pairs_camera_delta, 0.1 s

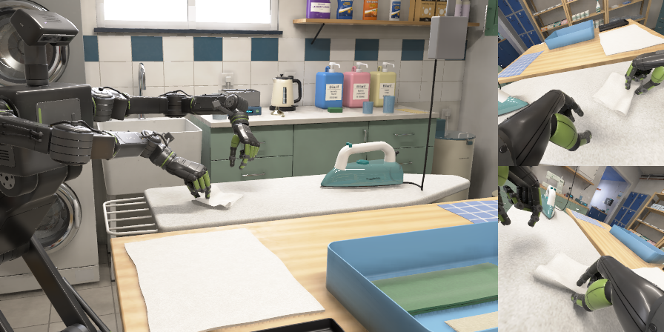R -139 87 1493, 28 88 38, 93 -14 -35, 6, tips 16 31 126, 16 61 127, 6 43 74, -10 41 66, -22 39 60. L -39 -5 1638, -27 96 1, -65 -19 73, 18, tips 15 -24 125, 16 -70 125, 6 -44 74, -10 -40 66, -22 -39 60. Camera 462, 1 -97 -24

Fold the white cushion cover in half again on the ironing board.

R: position x=+4 y=+2 z=-2 rotation rx=-0.8 ry=+0.9 rz=-3.5 grip=-6 thumb thumb_x=+0 thumb_y=+10 thumb_z=-3 index index_x=+1 index_y=-11 index_z=-3 middle middle_x=+0 middle_y=+0 middle_z=+0 little little_x=+1 little_y=+0 little_z=-1 | L: position x=+0 y=+0 z=+0 grip=-1 thumb thumb_x=+0 thumb_y=+0 thumb_z=+0 index index_x=+0 index_y=+0 index_z=+0 middle middle_x=+0 middle_y=+0 middle_z=+0 ring ring_x=+0 ring_y=+0 ring_z=-1 little little_x=+0 little_y=+0 little_z=+0
